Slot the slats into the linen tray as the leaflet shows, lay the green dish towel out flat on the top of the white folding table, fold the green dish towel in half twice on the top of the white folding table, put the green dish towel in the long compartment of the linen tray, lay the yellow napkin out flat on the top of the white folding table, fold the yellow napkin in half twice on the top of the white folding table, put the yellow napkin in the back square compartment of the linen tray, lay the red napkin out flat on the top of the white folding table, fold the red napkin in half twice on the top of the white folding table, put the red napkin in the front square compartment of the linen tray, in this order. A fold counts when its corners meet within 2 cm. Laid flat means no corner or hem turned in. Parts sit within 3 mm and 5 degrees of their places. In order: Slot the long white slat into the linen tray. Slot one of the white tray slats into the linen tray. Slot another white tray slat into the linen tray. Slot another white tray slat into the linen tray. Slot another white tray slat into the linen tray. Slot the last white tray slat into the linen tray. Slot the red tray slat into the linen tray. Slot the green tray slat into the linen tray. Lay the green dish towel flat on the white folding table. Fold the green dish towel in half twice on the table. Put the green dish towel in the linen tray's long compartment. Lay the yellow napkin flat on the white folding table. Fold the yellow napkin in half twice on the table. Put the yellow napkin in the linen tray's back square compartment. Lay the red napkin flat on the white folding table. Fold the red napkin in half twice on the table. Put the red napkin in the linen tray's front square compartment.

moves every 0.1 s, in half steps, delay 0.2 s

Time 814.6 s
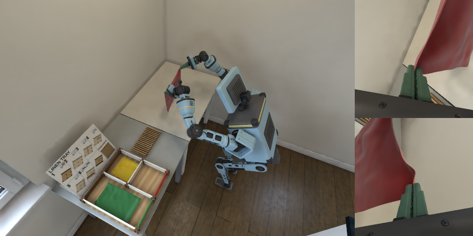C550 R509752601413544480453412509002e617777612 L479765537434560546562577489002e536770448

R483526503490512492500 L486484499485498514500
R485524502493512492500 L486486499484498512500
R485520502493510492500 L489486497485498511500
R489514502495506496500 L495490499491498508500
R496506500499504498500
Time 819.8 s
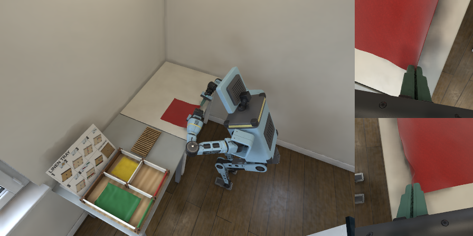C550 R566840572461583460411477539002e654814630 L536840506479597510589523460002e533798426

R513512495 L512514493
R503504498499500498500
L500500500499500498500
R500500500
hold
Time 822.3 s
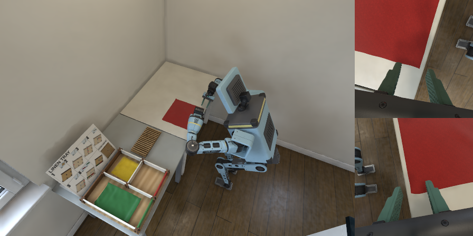C550 R570835569475592471409488539042e641808627 L540834506491600504591509460045e533796430

R466492506528502477500 L475494521495500491500e500482523
R468492505526502478500e431454461 L486496513497500495500
R473494504523502480500e444450468 L496498505499500498504
R483498503515502489500
L500500500501500502497
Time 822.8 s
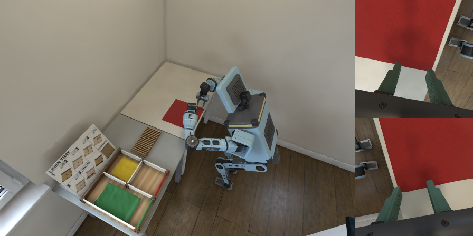C550 R561834570497600496408499540045e621797617 L534833511500600500591500459045e533794435

hold
L502500499500500500500
hold
hold
hold
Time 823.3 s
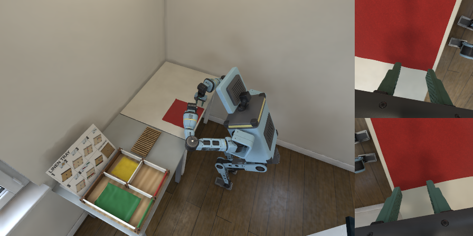C550 R560833571500600500409500541045e619796616 L534833511500600500591500459046e533794435

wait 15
R498514501 L497516502
R496530505 L494530506e500508500
R494538506 L492538507
R494538506 L492538507
R493530504 L495532503
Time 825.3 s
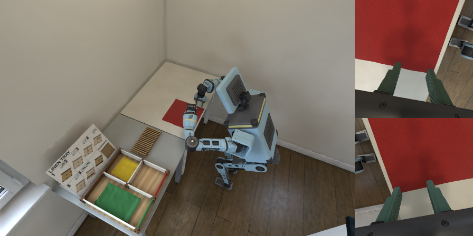C550 R559838571500600500409500541045e620799616 L533837511500600500591500459046e533796435

R495522503 L497522502
R498518501 L498518501
R500516500 L500516500
R500516500 L500516500
R500516500 L500516500
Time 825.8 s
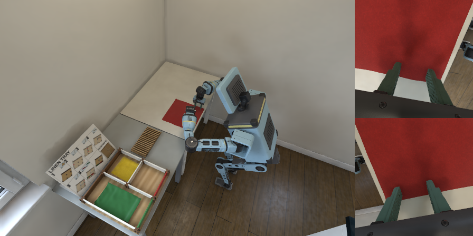C550 R558845572500600500409500541045e620802616 L532845512500600500591500459046e533799435

R502510499
R503504498 L503502498
R509504495 L509504495
R515504494 L515504494
R518506494 L518504492
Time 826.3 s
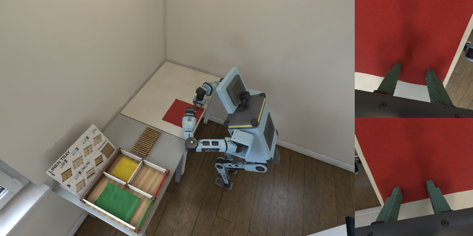C550 R558847572500600500409500541045e620803616 L532847512500600500591500459046e533800435

R518506492 L520504491
R518504492 L518504492
R517504493e507496505 L514504492
R511504496 L510506494
R509504495 L509506495
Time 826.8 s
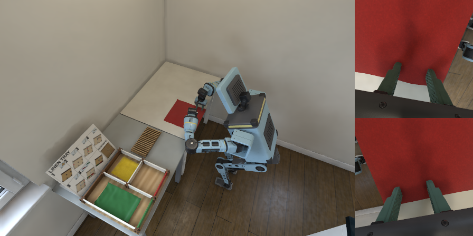C550 R563847570500600500409500541045e622803618 L537847510500600500591500459046e533800433

hold
hold
hold
R503490501502500503505 L502492499500500504505
R504478500508500509506 L503478498503500512500
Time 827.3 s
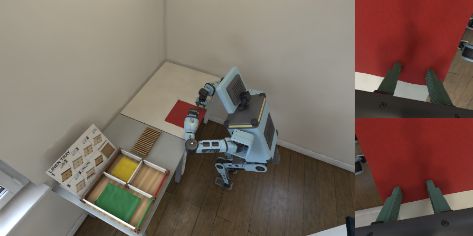C550 R564847569500600500409500541045e623803618 L538847509500600500591500459046e533800433

R511472498512502516500 L509472492505500520500
R519476493517502520504 L515476486505500525505
R525484492519502524500 L519482482506498531500
R531490494520502526505 L525488479508498533505
R534492494521502527500 L528492477506498534500
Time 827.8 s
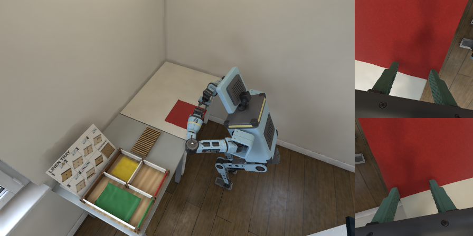C550 R568841568484598512411480540055e625800620 L541841507480598504589520460055e533796430

R531496494521502527503e505490504 L525496479506498534503e499476503
R522508494520502526500e498486501 L517510485506498531500
R512520497518502522500e494488497 L508522490507496528500e499492514
R503530501516502519500 L500528496507498524500
R495532503512502516500 L494528501505498520500e498498517
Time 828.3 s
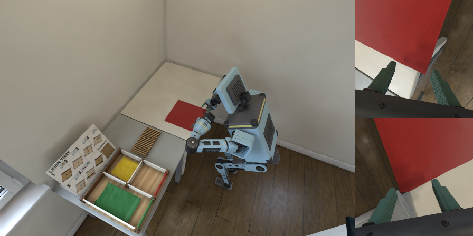C550 R575842567461587530420451536063e626797621 L547843502451587509580549465063e533793431

R489526504508502514500 L489524504504498514500e500492516
R483514507505500509506 L484514509503500510505
R480506509504500507500 L482508508501500506500e499494503
R483504510503500505491 L481504507503500505492
R492496507 L489496504502500503500
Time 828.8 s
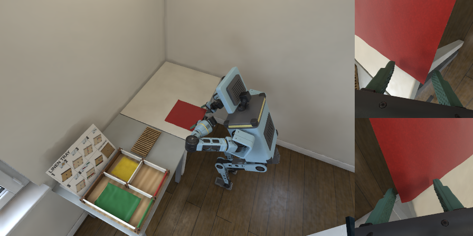C550 R572848568451579537427440532069e625801620 L543848503440579512573560467068e533792434

R501490502501500502488 L498492501500500500489
R505488497 L506488499
R505484497500500500489 L508486498500500500490
R507488496 L507490496
R503486498501500502490 L505490497500500500491
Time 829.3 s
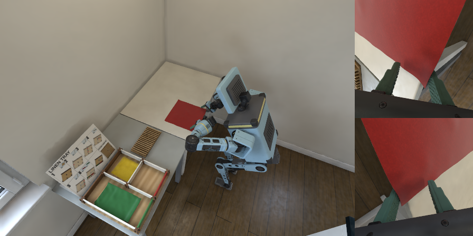C550 R572846568451578538427439532041e625800620 L543846503439578512572561468040e533791434

R503490498e500488500 L503492498
R498488501499500503492 L501490502501500502493
hold
R500498500 L500498500
hold
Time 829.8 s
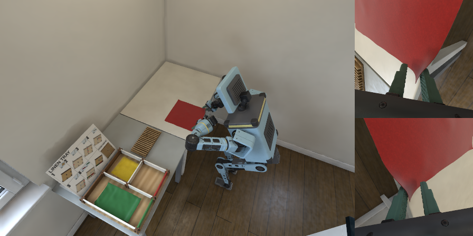C550 R573843568450578537428438532024e626798620 L544843503439578513572562468024e533789434

hold
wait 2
R500502500500500500495 L498502501500500500495
R500504500500500500488 L500504500500500500488
R500504500 L503504501
R502504499500500500483 L503504501500500500495
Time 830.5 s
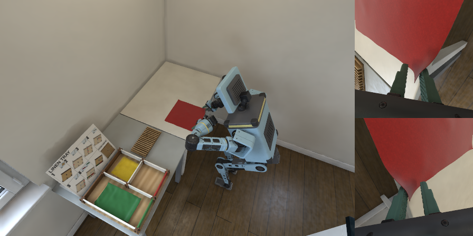C550 R573843568450578537428438532024e626798620 L544843503439578513572562468012e533789434

R504506500 L503504498
R504506500500500500478 L505504497500500500495
R503504498 L506504499
R505504497
L502504499
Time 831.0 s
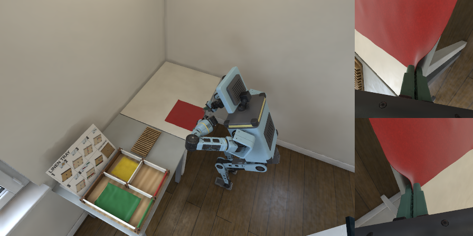C550 R573844568449578538428438532002e626799620 L545844503438578513572562468002e533790435

hold
hold
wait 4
R492488502498500497500 L492488502498500497500
R483476507 L485474506
R478466510499500498500 L480468509498500497500
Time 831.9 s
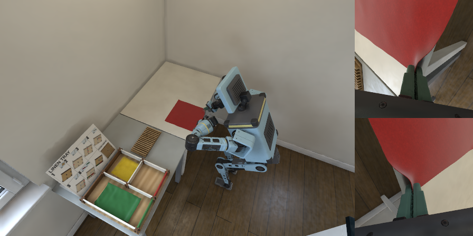C550 R574844568449578537428438532002e626798620 L545844503438578513572562468002e533790435

R479464512499500498500 L478466513
R478464510500500496500 L477464511499500498500
R476466510 L476464510498500497500
R470464513498500497500 L472462512500500496500
R468464516497500495500 L469462514499500494500
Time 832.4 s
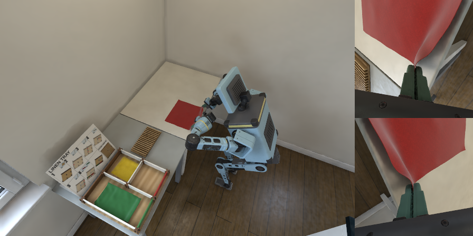C550 R568835570452580537426441532002e626792620 L539835505441580511573559467002e533784432

R466462517496500493500 L466464517496500493500
R463462517496500493500 L464466521496500493500
R463462517496500493500e493472492 L461464520496500493500
R463464517498500492500 L460462519498500492500
R463464517498500492500 L462464518498500492500
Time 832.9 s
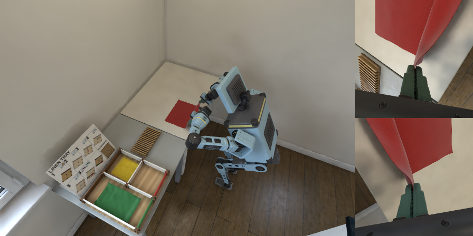C550 R558825575457584534423447534002e624786619 L530825510446584509577553465002e534779432

R463468517495500491500 L463466517495500491500
R462466518495500491500 L463464517495500491500
R462466518495500491500 L464466518497500490500
R462474518497500490500 L462474518497500490500
R462484518496500489500 L460484519496500489500
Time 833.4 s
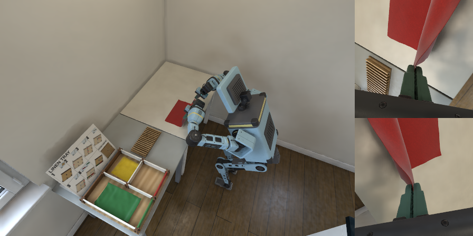C550 R548815579465588531418455536002e620781615 L519815515453588505581545464002e535775436

R463504517493500488500 L462504518496502489500
R466520517493500488500 L465522516495502487500
R468530516494500490500 L469530514495500487500
R469530514494500490500 L470530513496500489500
R470530513494500490500 L469530514496500489500
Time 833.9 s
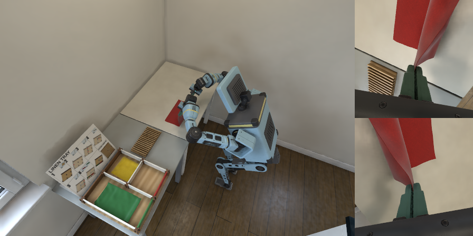C550 R538815584475593525414467538002e614782610 L509815519465593502586533461002e534776443

R470528515494500490500 L469530514496500489500
R470530515494500490500 L471530514496500489500
R471530514494500490500 L474530515496500489500
R476530514495500491500 L477530511497500490500
R479530512496498493500 L478528510498500492500
